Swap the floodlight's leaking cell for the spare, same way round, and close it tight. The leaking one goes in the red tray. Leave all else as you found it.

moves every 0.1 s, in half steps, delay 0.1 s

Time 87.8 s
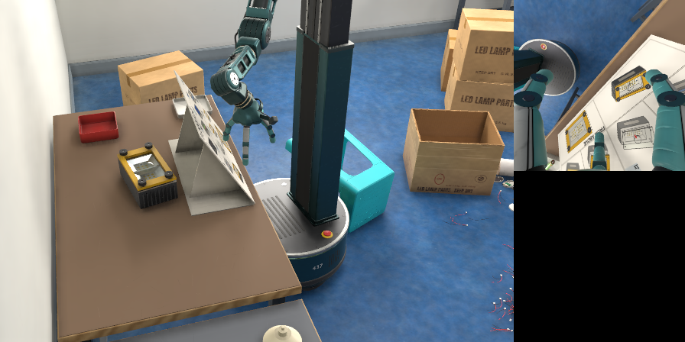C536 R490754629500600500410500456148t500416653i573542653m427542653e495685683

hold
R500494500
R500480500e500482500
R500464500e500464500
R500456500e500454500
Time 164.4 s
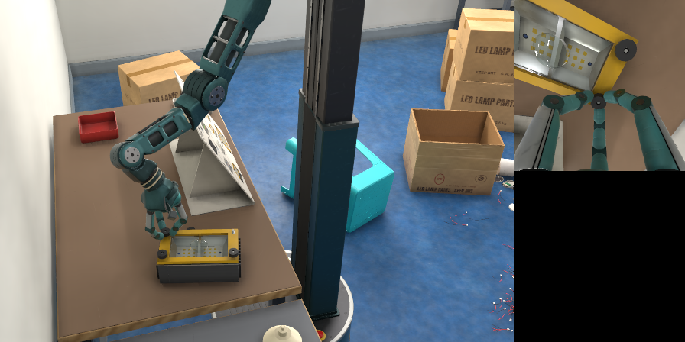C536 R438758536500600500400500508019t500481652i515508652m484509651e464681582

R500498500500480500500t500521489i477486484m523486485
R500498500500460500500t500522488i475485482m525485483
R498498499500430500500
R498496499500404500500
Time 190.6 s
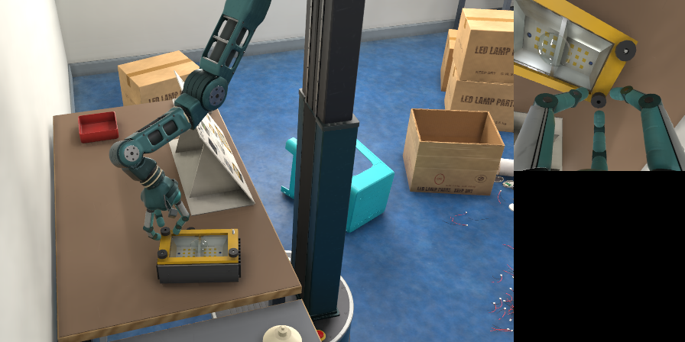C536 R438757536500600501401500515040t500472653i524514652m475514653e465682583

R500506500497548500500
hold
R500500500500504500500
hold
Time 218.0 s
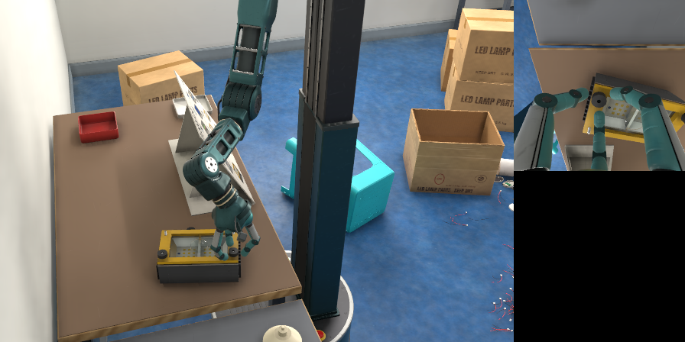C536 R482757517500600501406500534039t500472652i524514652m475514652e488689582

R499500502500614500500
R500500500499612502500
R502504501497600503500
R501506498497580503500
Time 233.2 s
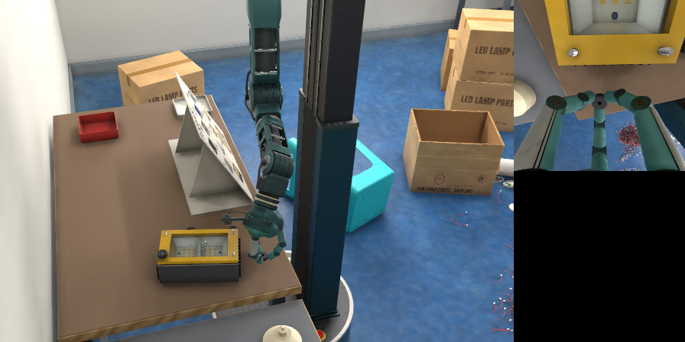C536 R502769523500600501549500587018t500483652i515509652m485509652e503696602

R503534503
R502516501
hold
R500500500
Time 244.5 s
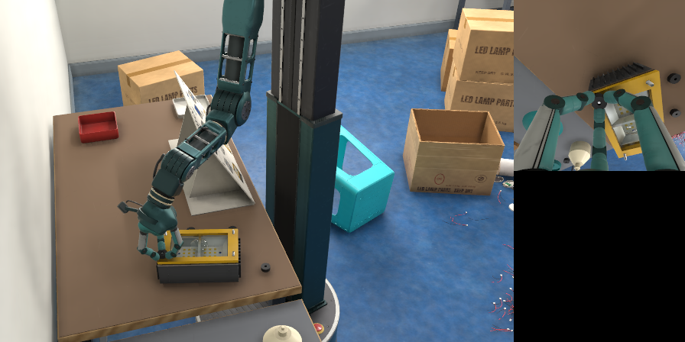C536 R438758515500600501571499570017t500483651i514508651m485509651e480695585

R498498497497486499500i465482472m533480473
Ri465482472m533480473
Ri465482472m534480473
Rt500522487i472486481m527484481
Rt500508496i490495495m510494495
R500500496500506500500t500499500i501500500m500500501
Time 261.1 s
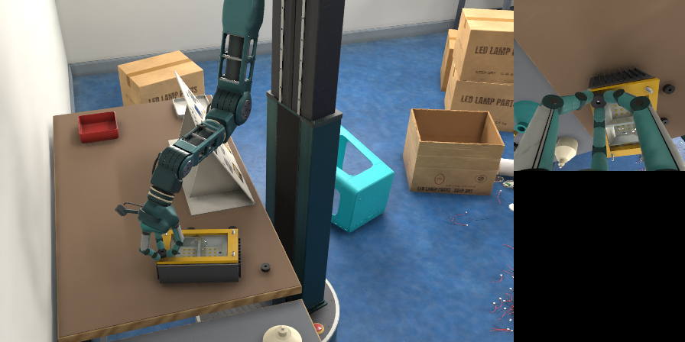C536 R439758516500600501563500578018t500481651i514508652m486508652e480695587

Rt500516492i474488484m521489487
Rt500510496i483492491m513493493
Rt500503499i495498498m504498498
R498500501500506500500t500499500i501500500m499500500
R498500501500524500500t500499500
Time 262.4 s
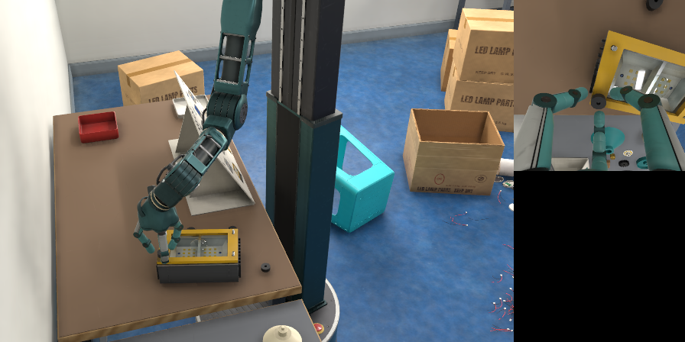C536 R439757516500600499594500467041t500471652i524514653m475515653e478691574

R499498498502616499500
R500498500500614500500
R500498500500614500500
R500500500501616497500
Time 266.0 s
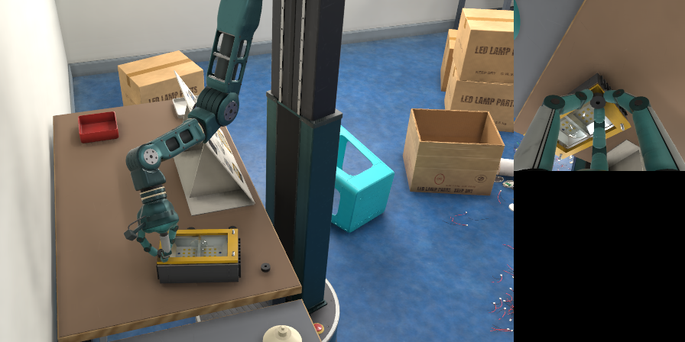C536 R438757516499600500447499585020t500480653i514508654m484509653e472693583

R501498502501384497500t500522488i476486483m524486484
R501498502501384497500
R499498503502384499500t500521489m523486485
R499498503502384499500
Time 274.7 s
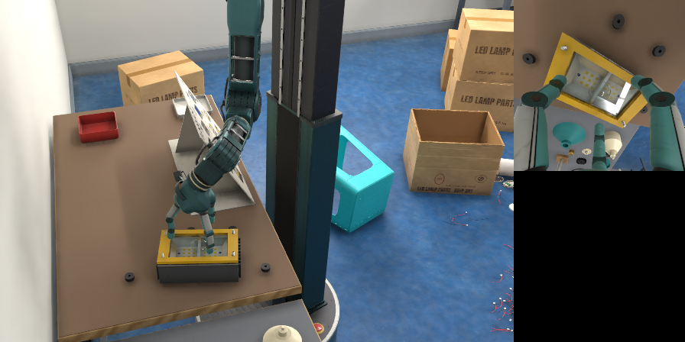C536 R460752527499600500600501504126t500428656i561535656m439535656e488697592

hold
hold
Rt500501500
Rt500508501i497498500m503499500
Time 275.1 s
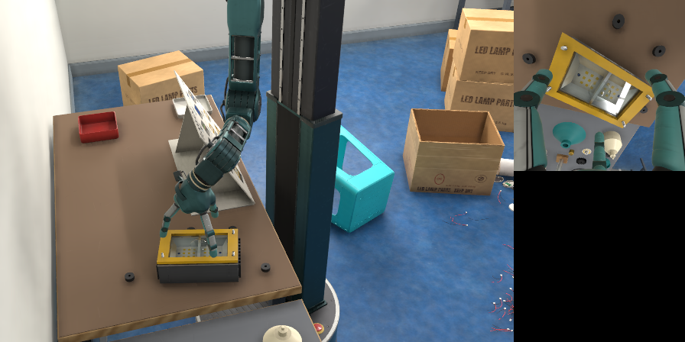C536 R460752527499600500600501504148t500415652i573542653m428542653e488697592

R500502500t500514501i492496500m507496500
R502504499t500512500i491495500m510494500
R502504499t500508499i491495499m509495499
R500504500t500504499i491495499m509495499
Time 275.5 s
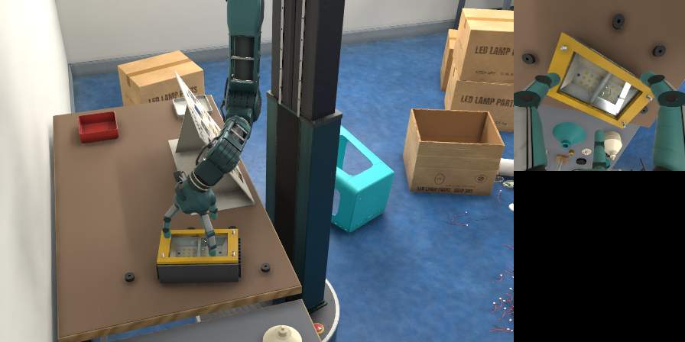C536 R460752527499600501600501504132t500428653i565538653m435538653e488697592

R500506500t500504500i491495500m510494500
R500506500t500505500i490494500m511494500
R500504500t500506500i490494500m511494500
R500504500499502498500t500508500i490494500m511494500
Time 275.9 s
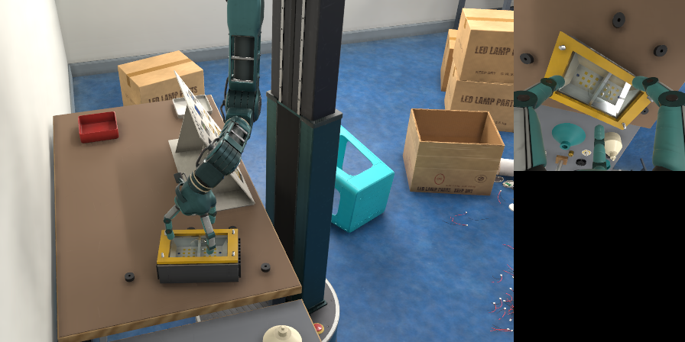C536 R460753527499600500600501504109t500434653i554531653m447530652e488697592

R500504500t500508500i490494500m511494500
R500504500t500508500i490494498m511494496
R502504499t500508500i490494493m510494491
R502506499t500508500i490494489m510494486
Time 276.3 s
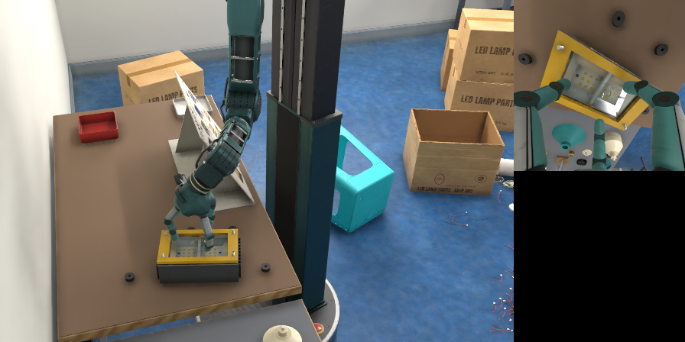C536 R460754526500600500600500503082t500444652i541524652m461523651e488697592

Rt500510498i491495486m504498493
R500504500t500512493i496498494m504498494
R500506500t500512489i497499495m502499496
R501510502t500511487m502499497
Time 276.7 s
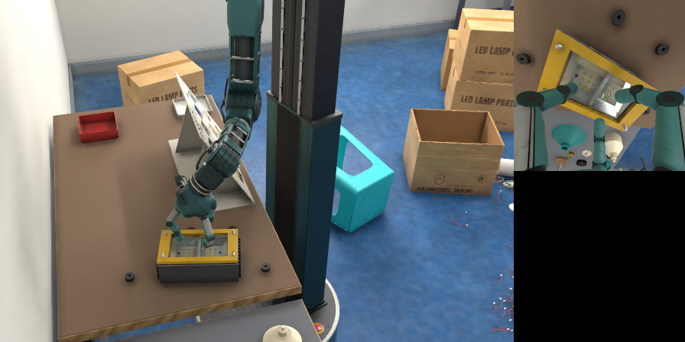C536 R460755526500600500600500503057t500457650i529517638m470517640e488697592

R501524502t500507496i496498497m503498498
R500538500t500504503i492495496m508495496
R500542500t500498502i501500500m499500500
R500536500t500500495
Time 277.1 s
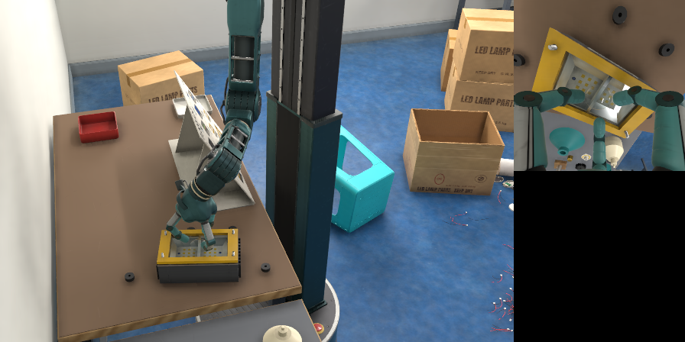C536 R460760526500600500600500503043t500468642i525514635m475514635e488697592

R500520500
Ri502501501
Rt500500499
hold
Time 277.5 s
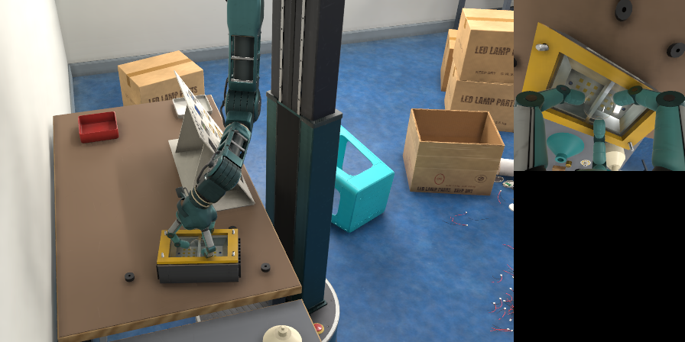C536 R460764526500600500600500503046t500468636i527515636m473516636e488697591

Rt500502500i498499501m502499501
Rt500504500i497498501m504498500
hold
Rt500501500i496498500m504497500
Ri495497500m501500500
Ri498499500
Rt500507497i493496496m508495496
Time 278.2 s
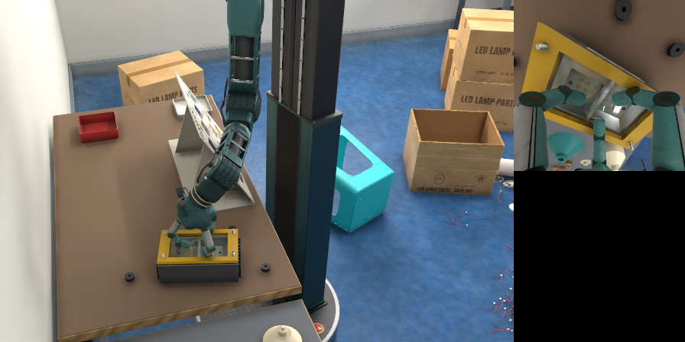C536 R460764526500600500600500503041t500470637i524514637m475515637e488697591

Rt500512494i486492491m515491491
Rt500515492i481489487m520489487
Ri482490488
R500498500
R500492500m518489488
R500478500
R500466500
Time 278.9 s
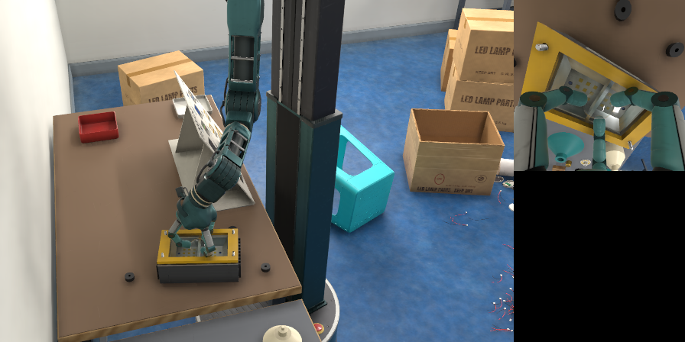C536 R460764526500600500600500503038t500472636i523513636m477514636e488697592

R500458500
R501458502
R500474500
R500490500
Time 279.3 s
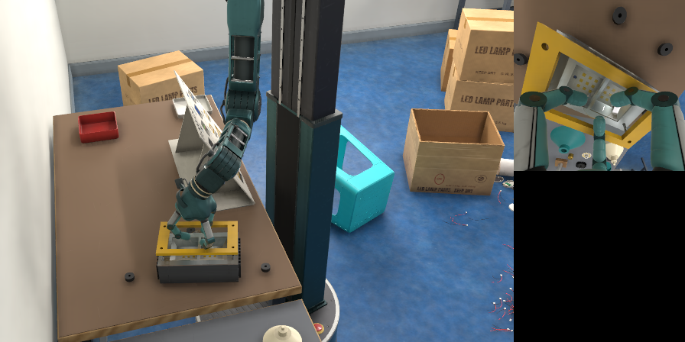C536 R460756526500600500600500503038t500472636i523513636m477514636e488697592

hold
hold
R472496504500496500500
R443494510500494500500
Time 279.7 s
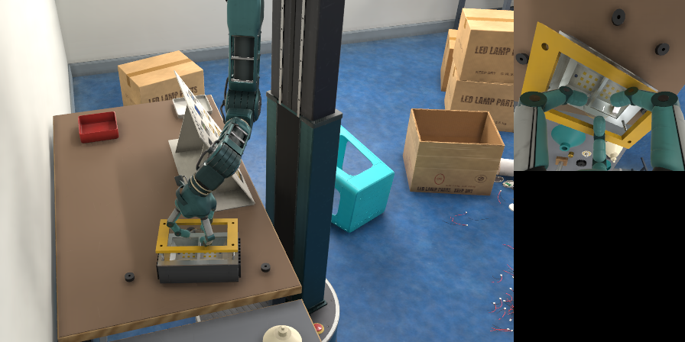C536 R460755526500600500600500503038t500472636i523513636m477514636e488697592

R422490513500492500500
R414488515500490500500
R410488515500488500500
R410490515500490500500
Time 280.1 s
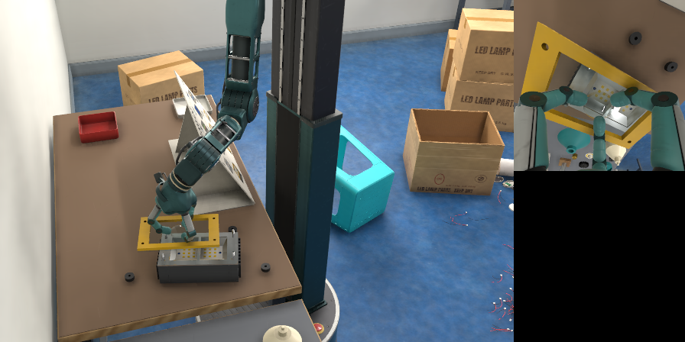C536 R446754529501600500600499509038t500472636i523513636m477514636e485697592

R411488514498490501500
R411488514499490503500
R411488514501490502500
R411490514501490502500
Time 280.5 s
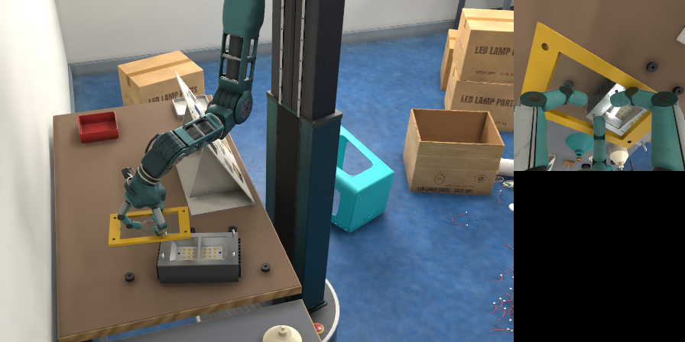C536 R427752532501600500599499517038t500472636i523513636m477514636e480696590

R412502516500490500500
R418520515500490500500
R433544511500492500500
R449564508499494503500
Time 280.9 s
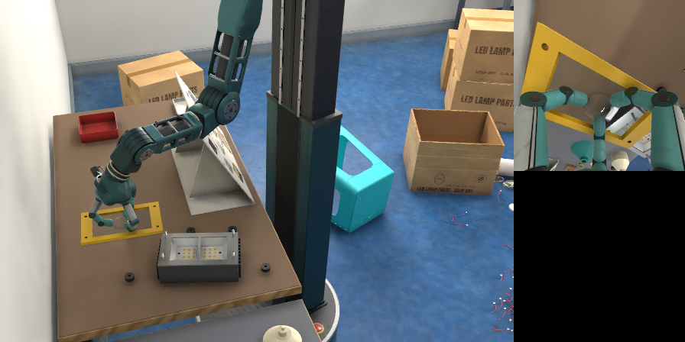C536 R409753535502600501597498524038t500472636i523513636m476514636e471693586

R466578506499496503500
R477584504
R485582502
R491574501
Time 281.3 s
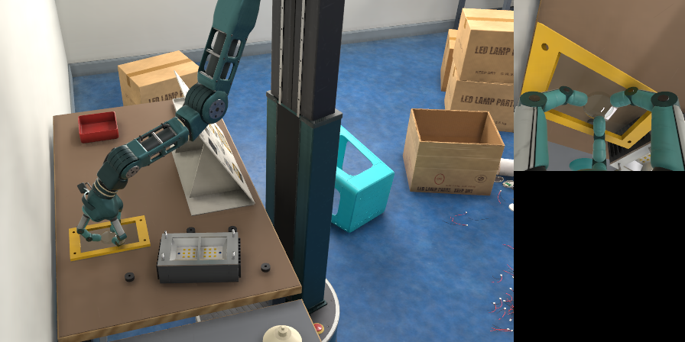C536 R400768536501600501596499527038t500472636i523513636m476514636e464690583

R497554499498498501500
R502534499
R502516499
Rt500514491i483490489m518488488
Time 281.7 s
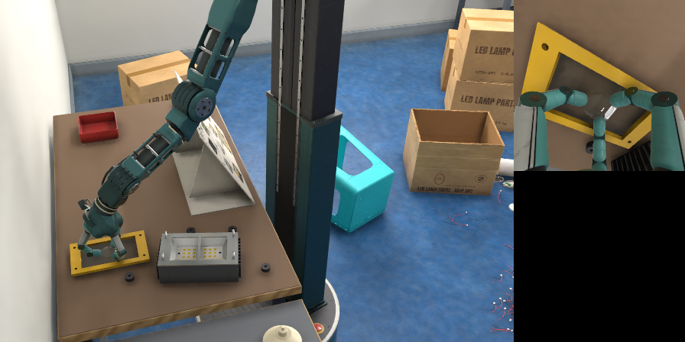C536 R399780537501600501596499528038t500472636i523513636m476514636e457686577

R503500501m518488488
Rm518488487
Rm518488487
R500502500t500511494i487492492m514491491
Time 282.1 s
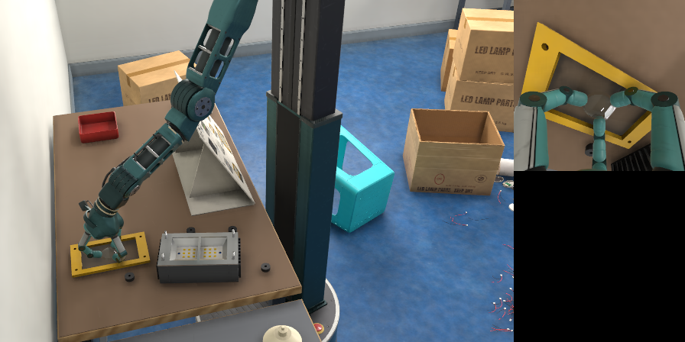C536 R399781537501600500596499528038t500472636i523513636m476514636e456685577

Rt500504498i495497498m505497498
Rt500499500i500500501m500500501
Rt500499500i501501500m499501500
Rt500498500i501501500m499501500
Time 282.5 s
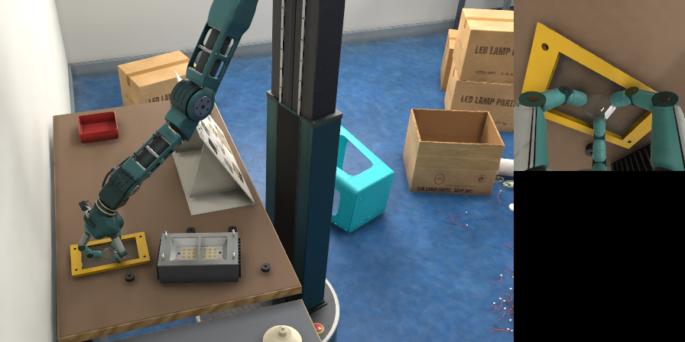C536 R399781537501600500596499528040t500471636i524514637m475514637e456685577

Rt500498500i502501500m498501500
Rt500497500i502501500m498501500
Ri502501500m498501500
R500498500t500499500i502501500
R500480500m498501500
R500462500
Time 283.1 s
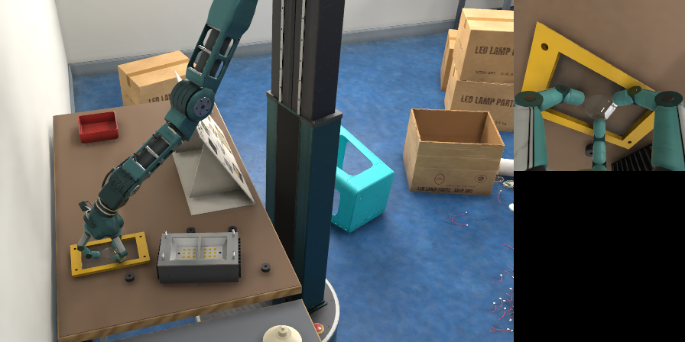C536 R399781537501600500596499528046t500467636i526515636m473516636e456685577

R504448500
R511442496m501500500
R538436482500504500500
R566434466502508499500t500501500
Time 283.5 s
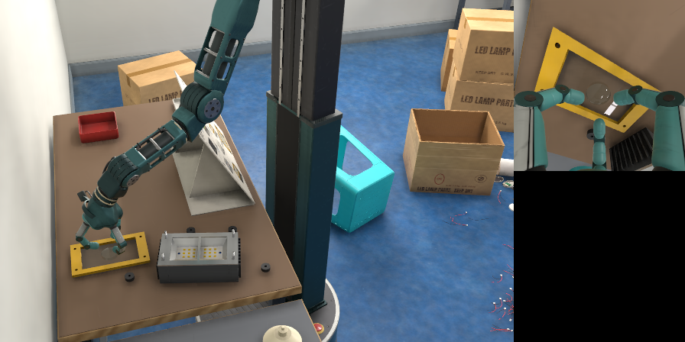C536 R400771536501600500596499528048t500467636i527516636m472516636e463690582

R588436456502512499500
R598438453500512500500
R606446460500512500500
R611454468500514500500
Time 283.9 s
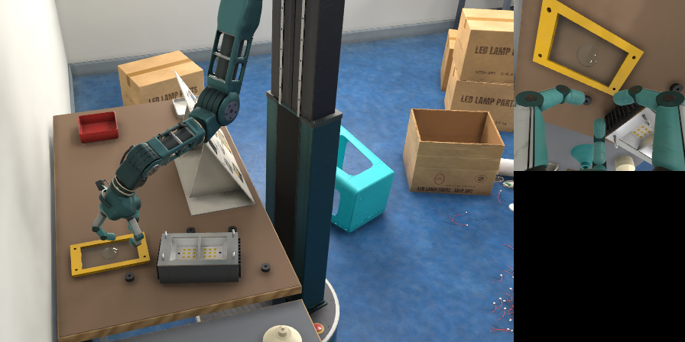C536 R416758528500600500598500521047t500468636i527516636m473516636e473693584

R619470482502514499500
R624484495502514499500
R621498506499514498500
R614506513499514498500
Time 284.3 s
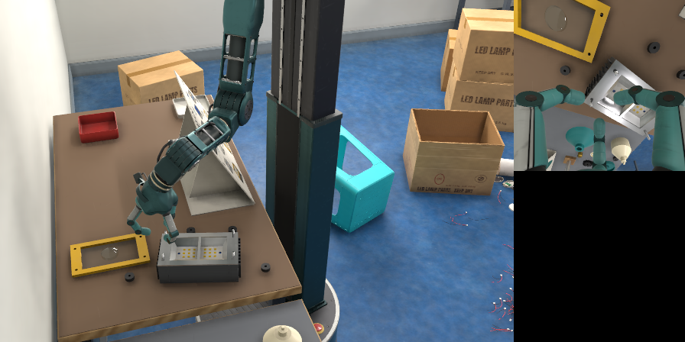C536 R441750524499600500599501512046t500468636i527516636m473516636e483696587

R590508513502512499500
R562506508502508499500
R532504503
hold
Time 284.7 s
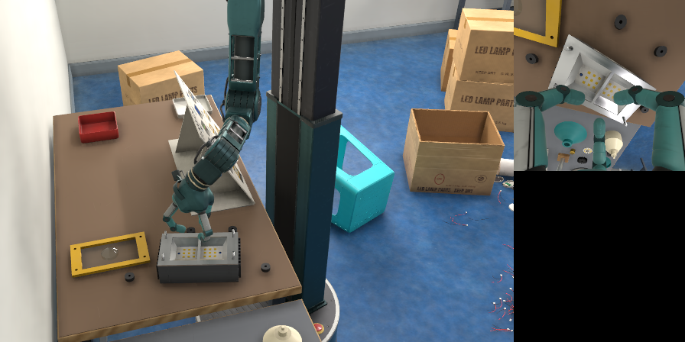C536 R460751526499600500600501504046t500468636i527516636m473516636e488697592

R500502500
hold
Ri501500500m499500500
Rt500494506i506503506m494503506
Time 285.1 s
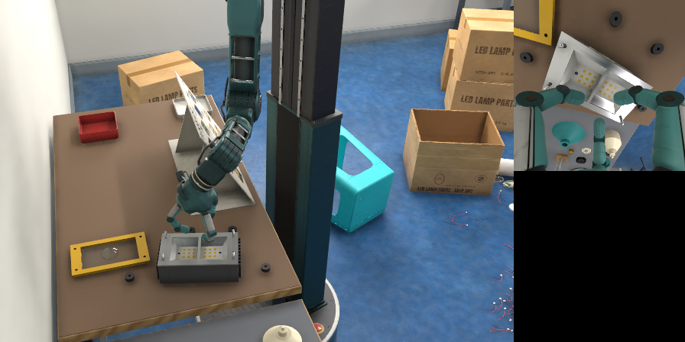C536 R461752526500600500600500503046t500468636i527516636m473516636e488697592

Rt500481514i520511515m481511515
R500500500t500464516i530517516m470517516
Rt500458509i534520509m466519509
Rt500470502i526515502m474515502
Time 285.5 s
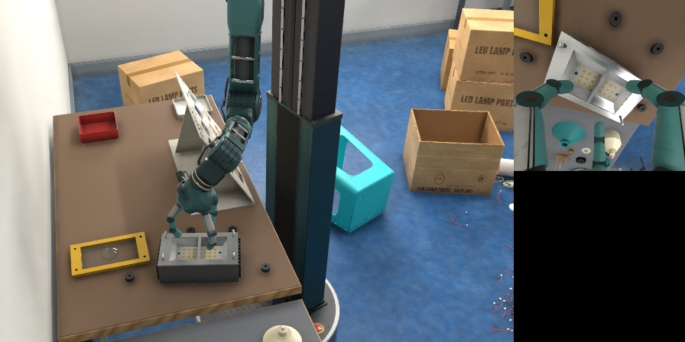C536 R461752526500600500600500503104t500439653i552530653m448530653e488697592

Rt500484498i515509498m485509498
hold
Ri502501499m498501499
hold
